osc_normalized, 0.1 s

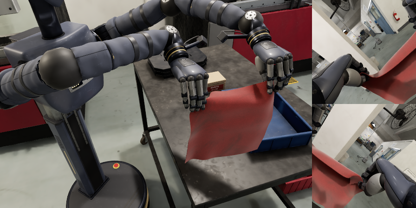R 630 -12 1232, 35 -32 -88, 74 -48 47, 0, tips 17 32 123, 19 47 124, 4 45 125, -12 47 122, -27 49 109. L 773 146 1232, 35 -31 -88, -56 69 -46, 0, tips 16 -39 125, 23 -52 126, 3 -47 126, -13 -47 121, -27 -49 110. Camera 810 -461 1616, -46 64 -61, 84 54 -8

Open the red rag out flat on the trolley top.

[0.000, 0.000, 0.000, 0.000, 0.000, 0.000, 1.00, 0.000, 0.000, 0.000, 0.000, 0.000, 0.000, 0.000, 0.000, 0.000, 0.000, 0.000, 0.000, 0.000, 0.000, 0.000, 0.000, 0.000, 0.000, 0.000, 0.000, 0.000, 1.00, 0.000, 0.000, 0.000, 0.000, 0.000, 0.000, 0.000, 0.000, 0.000, 0.000, 0.000, 0.000, 0.000, 0.000, 0.000]
